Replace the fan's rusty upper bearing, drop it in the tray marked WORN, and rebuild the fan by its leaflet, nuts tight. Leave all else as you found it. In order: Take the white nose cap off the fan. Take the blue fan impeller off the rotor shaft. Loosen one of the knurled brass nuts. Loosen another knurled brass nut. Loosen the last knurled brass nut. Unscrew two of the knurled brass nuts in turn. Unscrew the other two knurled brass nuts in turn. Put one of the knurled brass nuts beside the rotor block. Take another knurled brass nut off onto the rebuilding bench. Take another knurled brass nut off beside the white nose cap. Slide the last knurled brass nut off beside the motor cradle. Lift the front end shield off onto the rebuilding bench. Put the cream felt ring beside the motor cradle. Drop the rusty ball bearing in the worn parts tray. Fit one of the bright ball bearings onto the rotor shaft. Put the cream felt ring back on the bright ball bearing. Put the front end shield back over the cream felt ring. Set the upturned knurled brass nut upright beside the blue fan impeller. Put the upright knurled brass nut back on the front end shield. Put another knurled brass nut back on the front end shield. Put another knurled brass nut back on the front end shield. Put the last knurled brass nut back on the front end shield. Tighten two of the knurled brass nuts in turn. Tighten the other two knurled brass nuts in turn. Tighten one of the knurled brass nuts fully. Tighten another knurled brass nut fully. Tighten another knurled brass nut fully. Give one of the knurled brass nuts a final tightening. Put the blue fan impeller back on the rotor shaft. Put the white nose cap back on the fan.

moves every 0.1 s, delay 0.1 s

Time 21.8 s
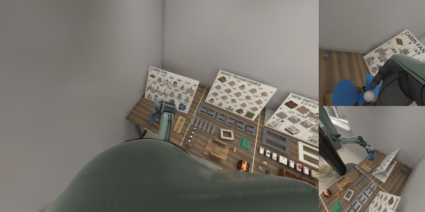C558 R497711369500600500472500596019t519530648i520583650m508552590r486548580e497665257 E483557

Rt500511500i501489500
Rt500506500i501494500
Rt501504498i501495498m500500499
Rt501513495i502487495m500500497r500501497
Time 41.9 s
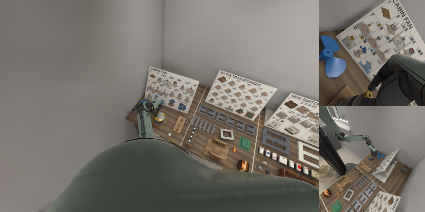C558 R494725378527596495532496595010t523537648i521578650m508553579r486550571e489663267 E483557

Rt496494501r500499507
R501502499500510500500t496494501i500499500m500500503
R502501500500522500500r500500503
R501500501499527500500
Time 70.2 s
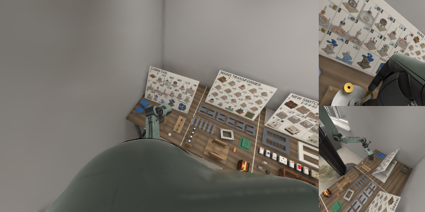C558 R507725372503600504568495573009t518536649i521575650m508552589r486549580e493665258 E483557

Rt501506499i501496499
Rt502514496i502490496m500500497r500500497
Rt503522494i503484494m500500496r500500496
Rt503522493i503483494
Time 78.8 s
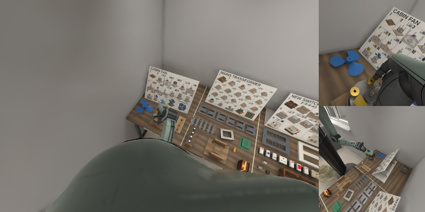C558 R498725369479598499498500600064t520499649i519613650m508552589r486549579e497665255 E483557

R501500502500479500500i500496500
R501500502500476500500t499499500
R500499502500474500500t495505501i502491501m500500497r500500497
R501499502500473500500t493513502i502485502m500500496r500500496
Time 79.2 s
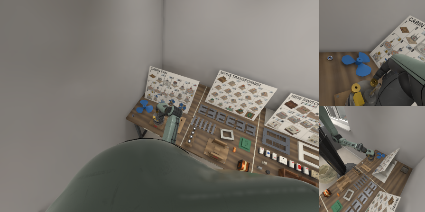C558 R497725369480598494469500595063t524500648i518612649m508552589r486549580e499664261 E483557

R501500502500475500500t496512501i502489501m500500497r500500498
R501500501500485500500t501503500i500498500m500500501r500500501
R500500500499497500500t505496499i498505499m500500503r500500503
R499500499499510500500t505494499i498506499m500500503
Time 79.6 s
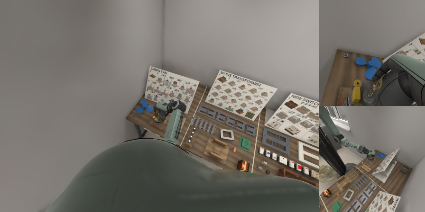C558 R498725369483598489444500583057t519504649i520607650m508552587r486549577e503661271 E483557

R499499498500520500500t503495499i499505499
R499499497500524500500t502497500i500503500
R499500498500526500500t502496500i500504500
R500501499500526500500t500496500i500505500
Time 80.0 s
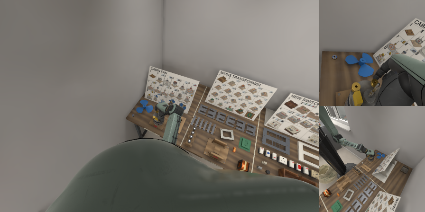C558 R498725369480598493470500595067t523497648i518614649m508552589r486549579e501663264 E483557

R500500499501524500500t496505500i501496500
R499500499501515500500t496510501i501491501
R499500499500503499500t497513501i501487501
R500500501500490499500t499506501i501496501
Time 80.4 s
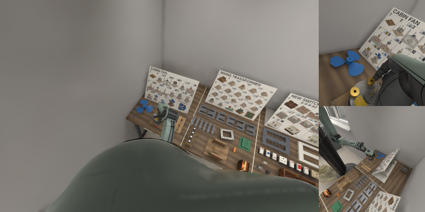C558 R497725369479598499498500600061t520502649i519610650m508552589r486549579e497665255 E483557

R501500502500479500500t500508500i501492501m500500497r500500498
R501500502500475501500t498513500i502486501m500500496r500500496
R501500502500474500500t494515500i502484501
R501499501500473500500t490516500i503484501m500500496r500500497
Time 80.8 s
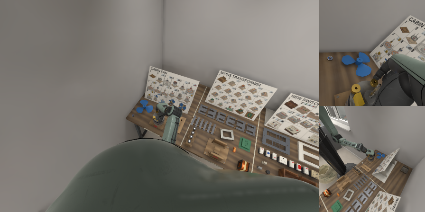C558 R497725369480598493469500595060t527503649i518611650m508552586r486549576e500664261 E483557

R503499502500474500500t491512500i501489501r500500498
R504499504500484500500t498502500i499501500m500500501r500500501
R503500504500496500500t503497500i498509499
R501500502500510500500t505496500i498509499
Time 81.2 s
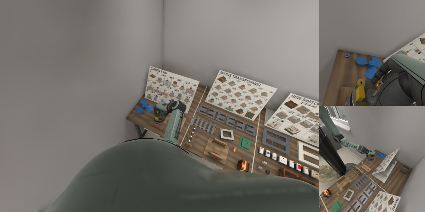C558 R497725369483598488444500583054t523505649i520603651m508552584r486549575e503661271 E483557

R500500500500520500500i498508499
R499499499500525500500t502499500i499504500
R499499498500526500500t502499500i499504500
R500500498501526500500t499496500i500505500m500500501r500500501
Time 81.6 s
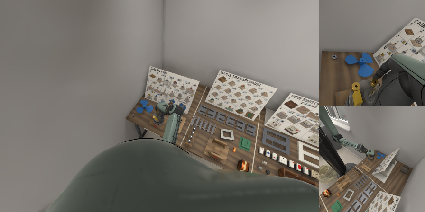C558 R498725369480598493470501595065t527499649i519614650m508552586r486549576e501663264 E483557

R500501499501524500500t492502500i501499500m500500504r500500504
R499501499500514500500t492506500i501493500
R499500499500503499500t495511500i501489500
R500500501500490499500t498501500i501500500
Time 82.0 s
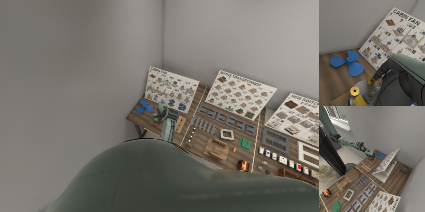C558 R498725369479598499497500600061t520502649i519611650m508552589r486549580e497665255 E483557

R500500501500479500500t500503501i501497501m500500499r500500499
R501500502500475500500t498508501i501491502m500500496r500500496
R501500502500474500500t498515500i501484501
R501499502500473501500t495517500m500500496r500500496
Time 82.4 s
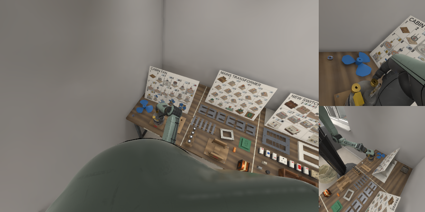C558 R497725369481598493468500595063t523500649i519611650m508552587r486549578e499664261 E483557

R501499502500475501500t496513500i501490501
R502499502500485500500t499503500i500499500m500500501r500500501
R501500502500497500500t504496500i499506499
R500500500500510500500i499507499m500500502r500500502
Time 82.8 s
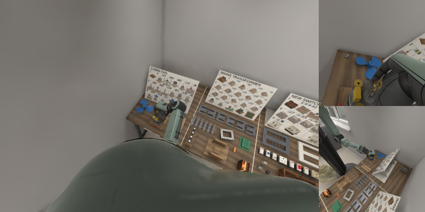C558 R498725369483598489443500582056t520505649i520606651m508552585r486549576e503661271 E483557

R499499498500520500500t503495500
R499500497500525500500t502497500i500503500
R499500498500526500500
R499500498500526500500t501499501i500501501
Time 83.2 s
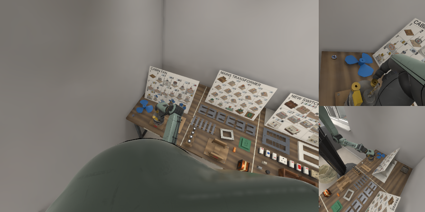C558 R498725369480598494470500596066t523498649i519614650m508552587r486549577e501663264 E483557

R499500499500524500500t496502500i500498500m500500503r500500503
R499500499501514500500t496506500i500494500
R500500499501503499500t496510499i500491499
R501500501500490499500t499503500i500500499
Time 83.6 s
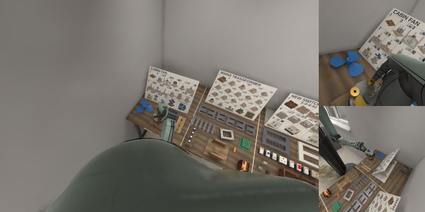C558 R497725369479598500497500600061t520501649i519611650m508552589r486549580e497665255 E483557

R500501501500479500500i500498501m500500499r500500499
R501500502500475501500t498505501i501492502m500500497r500500496
R501500502500474500500t497513501i502485502m500500496
R501499501500474500500t496514501m500500496r500500496
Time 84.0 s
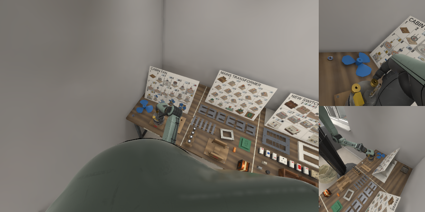C558 R497725369480598494469500595063t523500649i519611650m508552588r486549578e499664261 E483557

R500499501500475500500t496512501i501489501
R501500502499484500500t499503500i499499500m500500501r500500501
Rt503496499i498506499m500500503
Ri499507499r500500502
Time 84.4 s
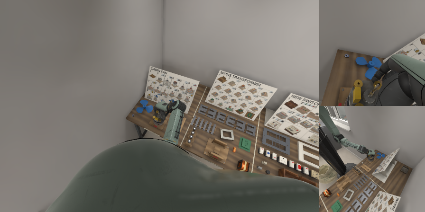C558 R498725369483598488443500582056t520504649i520606651m508552586r486549576e503661272 E483557

Rt502495500i499506500m500500501
Rt499495500i500505500m500500501r500500502
Ri500504500m500500501
R500500500500502500500t498498500i501503500m500500502r500500502
